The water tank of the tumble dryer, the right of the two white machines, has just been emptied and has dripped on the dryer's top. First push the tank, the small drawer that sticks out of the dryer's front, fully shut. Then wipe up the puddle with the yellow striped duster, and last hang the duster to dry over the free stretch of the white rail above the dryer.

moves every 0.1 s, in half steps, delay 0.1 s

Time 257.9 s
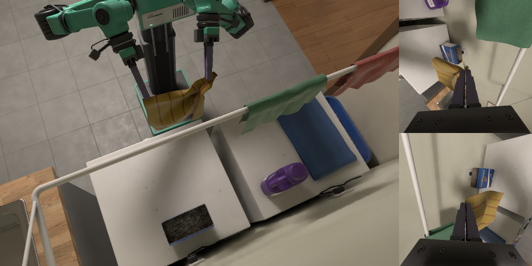C570 R470698349535567435475574562002e394699416 L515703368501564423527426439002e549723444

R493552513531498515500 L497558512533502515500e508494503
R495554510531500515500 L497556510531502515500e510492503
R495554510533500513500 L495556510531502515500e510494505
R493554513533500513500 L495558512531502515500e510496505
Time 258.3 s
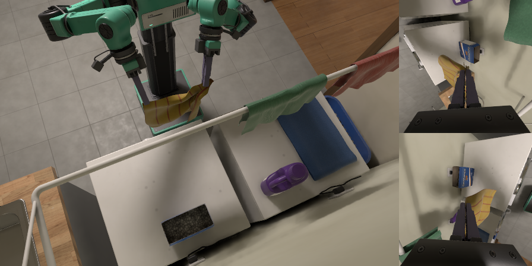C570 R469710350528584454467554578002e398697414 L514716369492580441533446423002e551722445

R493554513531500513500 L495556512531502515500e508496503
R493554511531500513500 L495554512531500515500e504496502
R493552511529500514500 L497554512529500514500e506496503
R495542508525500512500 L499546510525500512500
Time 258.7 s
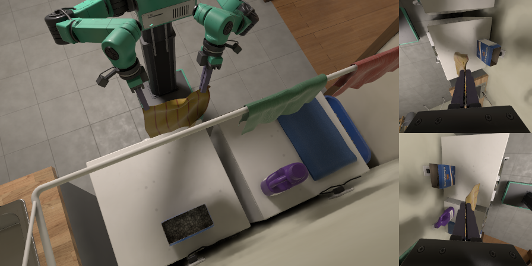C570 R467722352519595475463530588002e404697411 L513729371482590461538470412002e552721445

R497532508519502508500e519500492 L499532508519500510500e504490502
R499516506510500505500e517502493 L499516506e506488503
L500502506502500502500
hold
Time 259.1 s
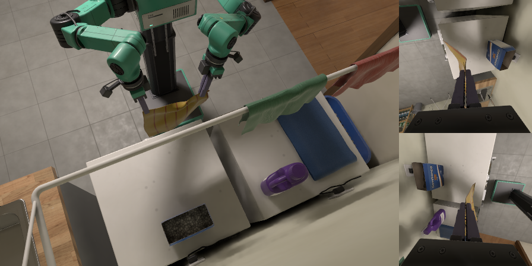C570 R466727352515598484462520590002e407697409 L512733372477592469539479410002e553720446

hold
R500498504
hold
hold
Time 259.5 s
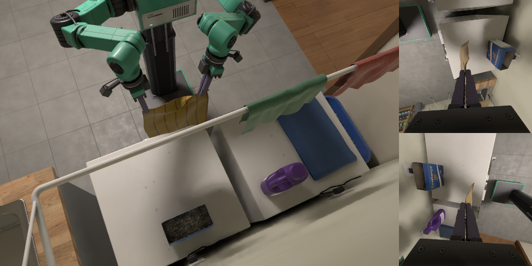C570 R466727353515598484462521590002e407697409 L512733372477592469539479410002e553720446

L502498502
hold
L500498504
hold
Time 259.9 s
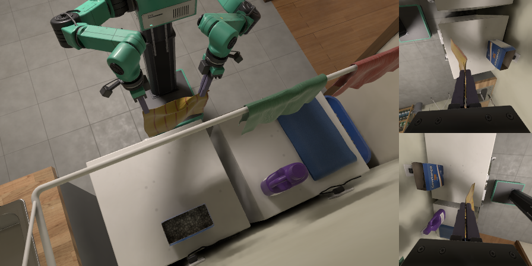C570 R466727352515598484462521590002e407697409 L512733371477592469539479410002e553720446

hold
hold
hold
hold
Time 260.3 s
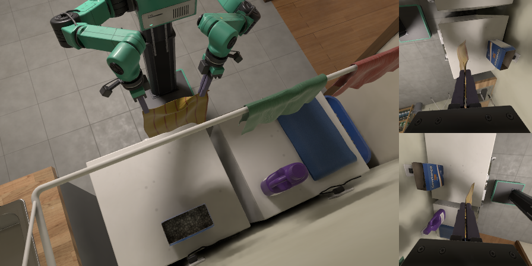C570 R466727352515598484462521590002e407697409 L512733371477592469539479410002e553720446

hold
hold
hold
hold
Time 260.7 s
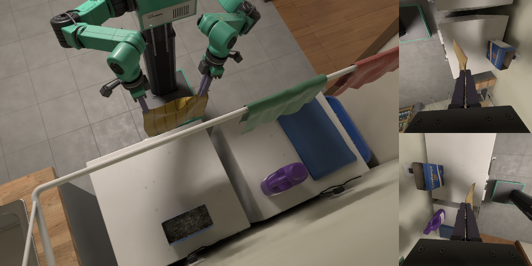C570 R466727352515598484462521590002e407697409 L512733372477592469539479410002e553720446

hold
hold
hold
hold
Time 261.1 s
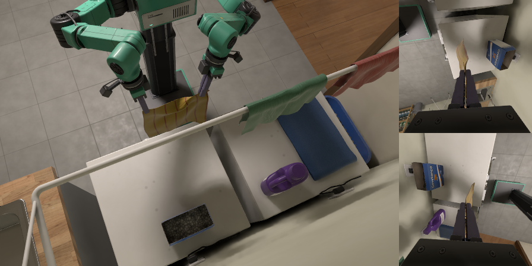C570 R466727352515598484462521590002e407697409 L512733371477592469539479410002e553720446

hold
hold
hold
hold
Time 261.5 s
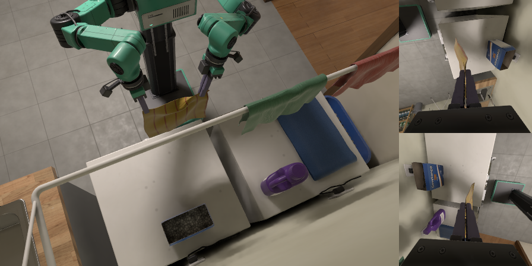C570 R466727352515598484462521590002e407697409 L512733371477592469539479410002e553720446

hold
hold
hold
hold
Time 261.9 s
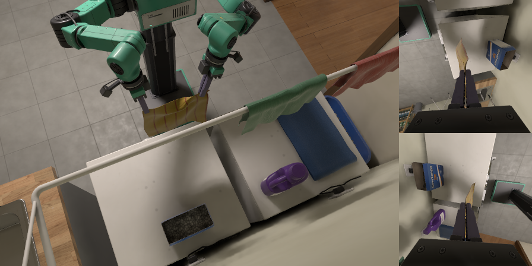C570 R466727352515598484462521590002e407697409 L512733371477592469539479410002e553720446

hold
hold
hold
hold
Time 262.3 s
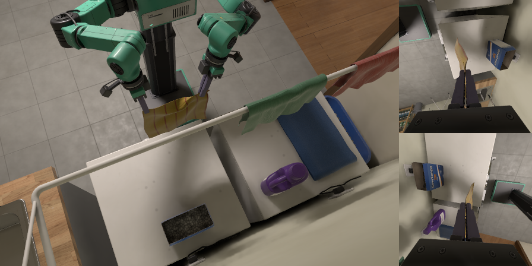C570 R466727352515598484462521590002e407697409 L512733371477592469539479410002e553720446

hold
hold
hold
hold
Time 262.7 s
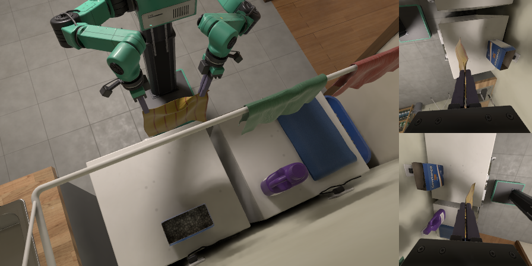C570 R466727352515598484462521590002e407697409 L512733371477592469539479410002e553720446

hold
R504482500490500497500 L504484500492500495500
R508466497481500492500 L510470497481500492500
R508456497475500488500 L512460497475500488500
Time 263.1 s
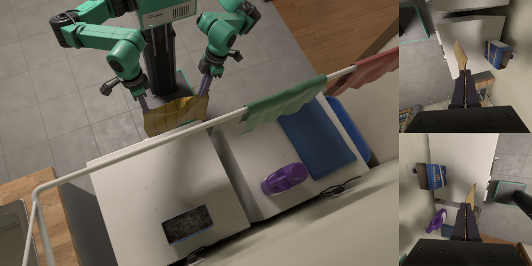C570 R467724351518596477462528588002e405697410 L513730370481591463538472412002e554719446

R510452495471500488500 L510456497473500488500
R511448493471502488500 L512454495471500486500
R513450491471500488500 L513454491471500486500
R513452491471500486500 L513456489471500486500
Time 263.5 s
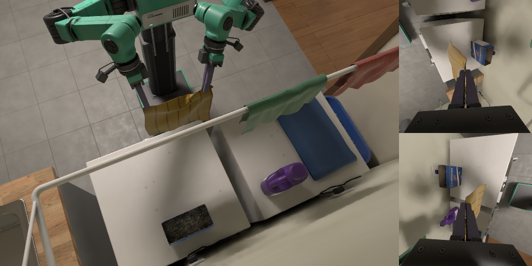C570 R469713349526587457466549580002e400698412 L515721369489582444534451420002e557718448

R513452491471500486500 L513456491471498486500
R511450493471500488500 L511454493471498486500
R509450493471500488500e485500511 L511454493471500486500
R511448493469500487500 L513454493471500488500
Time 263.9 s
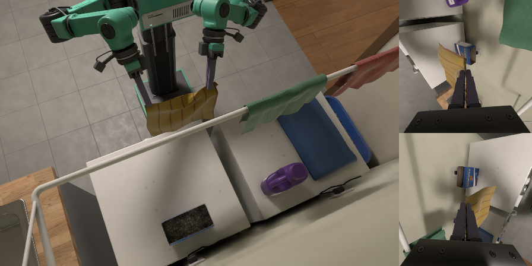C570 R472703347533573440472568567002e396698415 L518711366498569428528431433002e559717450

R513446493469500487500 L514452495471498488500
R515442493471500488500 L513446493469498487500
R513438491471500488500 L515442491469500487500
R515434491469500487500 L517436493471500486500
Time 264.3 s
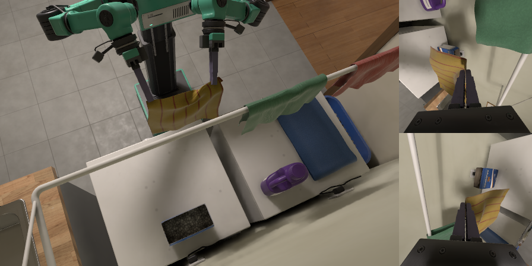C570 R474690344539554426479584550002e395699416 L521700364504551414521416450002e562716452

R515428493469500487500 L517432493471498486500
R516422495471500488500 L517426493471496486500
R516418495471500488500e510488499 L520420494471496488500
R518414495469502487500e512484499 L520414494469498487500
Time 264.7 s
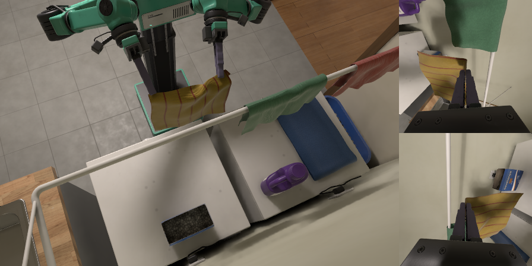C570 R478674342543533416487594531002e396698415 L525684361510532406513406470003e562713453

R520408494469502487500 L521410492469498487500
R520406494469500487500 L523408492469498489500
R520404494469500487500 L522406494469498489500
R519404492469500489500 L522406494469496487500
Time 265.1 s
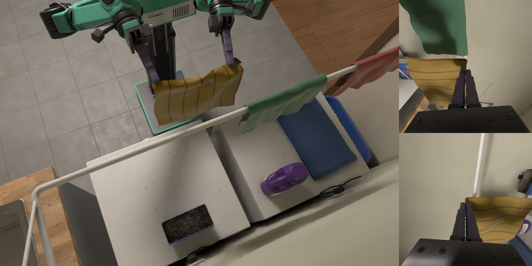C570 R482654340545509411497600509002e400694414 L529664359513509401504400492003e562709454

R520404494469502489500 L519406492469496487500e494476502
R518404495469502487500 L519406492469498489500e494476502
R520404494469500487500 L522404496469498489500e490482497
R520404494469500487500 L522406496469498487500
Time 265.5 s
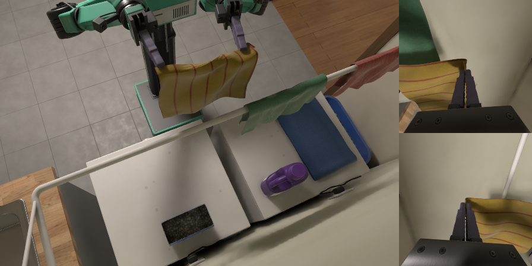C570 R486633338544486411506599487002e408691412 L534644357516485402494401514003e560704454

R518406495471502486500 L520410494471498488500
R514422497475502488500 L518422495475498490500
R510440499479500492500 L514442497479498494500
R504466502488500495500e518494499 L506468501488500497500
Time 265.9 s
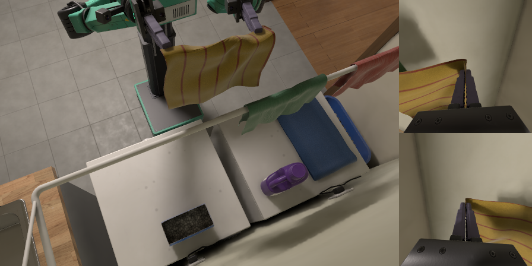C570 R490617336542467415513594469002e417688410 L538627355515467407487406531003e556701452

L500490504496500498500
hold
R498498504
hold
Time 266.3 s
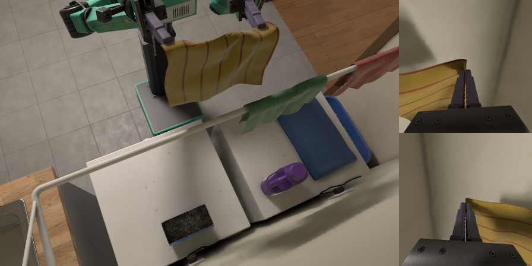C570 R490615336541465416514593467002e417688411 L537626355515465407486407533003e556701452

hold
hold
hold
hold
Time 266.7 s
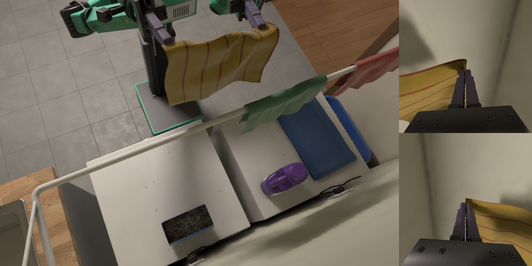C570 R490615336541465416514594468002e417688411 L538626355515465407486407533003e556701452

hold
hold
hold
L500498504
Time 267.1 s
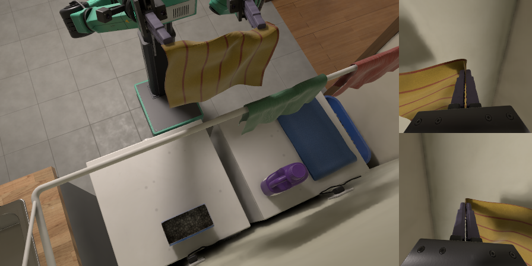C570 R490615336541465416514594468002e417688411 L537626355515465407486407533003e556701452

hold
hold
hold
hold
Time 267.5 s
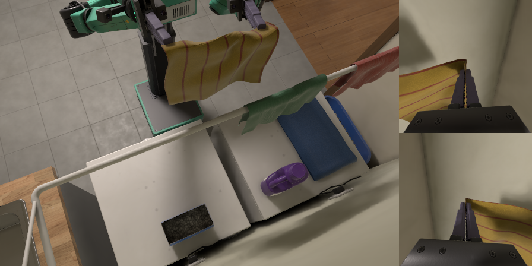C570 R490615336541465416514594468002e417688411 L538626355515465407486407533003e556701452

hold
hold
hold
hold
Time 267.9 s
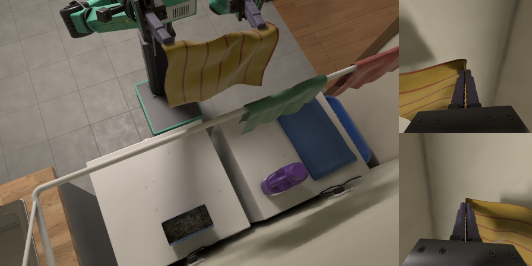C570 R490615336541465416514594468002e417688411 L537626355515465407486407533003e556701452

hold
hold
hold
hold
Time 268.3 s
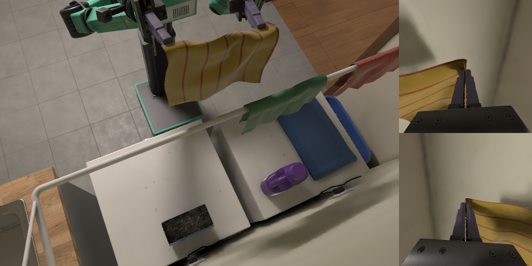C570 R490615336541465416514594468002e417688411 L537626355515465407486407533003e556701452

hold
hold
hold
hold
